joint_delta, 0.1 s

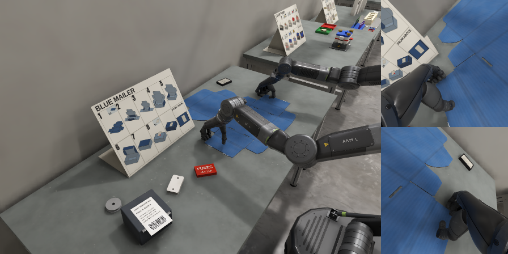R joints 59 22 -42 55 36 -71 22, 649 -253 782, -20 1 -98, 98 -7 -21, 22, tips 16 21 107, 17 73 108, 6 44 74, -10 40 66, -22 39 60. L joints 60 23 -41 55 40 -68 12, 662 248 801, -15 1 -99, -99 8 15, 66, tips 15 -7 124, 21 -87 125, 4 -88 125, -12 -88 122, -27 -88 110. Torso joints 270. Base. Camera 198 1049 1550, 48 -64 -60, -79 -61 1

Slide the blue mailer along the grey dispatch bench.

R484513502537499486513500t500500500i500500500m500500500r500500500l500500500 L483516503541500484515499t500500500i499500500m500502500r500501500l500498500 B500500500
